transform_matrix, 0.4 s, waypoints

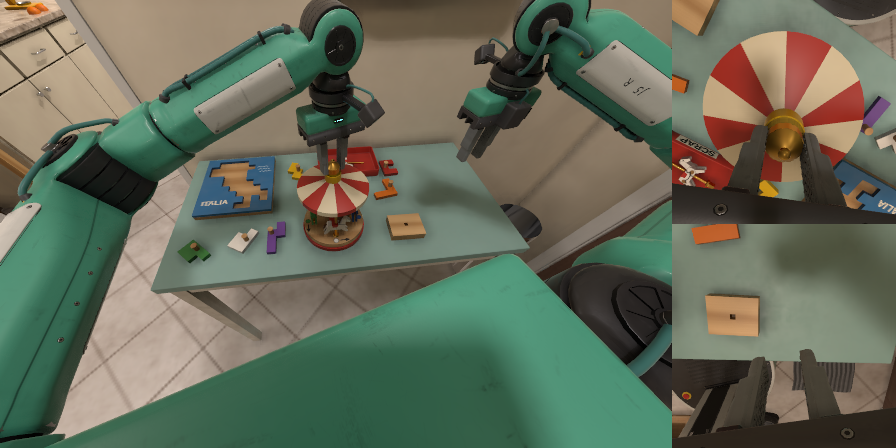R 385 -431 230, 0 0 -100, -5 -100 0, 27. L 472 -159 214, -1 0 -100, -12 99 0, 28. Camera 123 -30 514, 55 -22 -81, -37 -93 0
right matrix: 0.999 -0.051 -0.003 0.385 -0.051 -0.999 0.001 -0.431 -0.003 0.000 -1.000 0.230; gripper: 0.027
left matrix: -0.993 -0.118 -0.008 0.472 -0.118 0.993 0.003 -0.159 0.008 0.004 -1.000 0.214; gripper: 0.028

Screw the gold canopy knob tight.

right matrix: 0.999 -0.051 -0.004 0.385 -0.051 -0.999 0.001 -0.432 -0.004 -0.001 -1.000 0.230
left matrix: -0.996 -0.084 -0.008 0.471 -0.084 0.996 0.005 -0.160 0.007 0.005 -1.000 0.211; gripper: 0.000
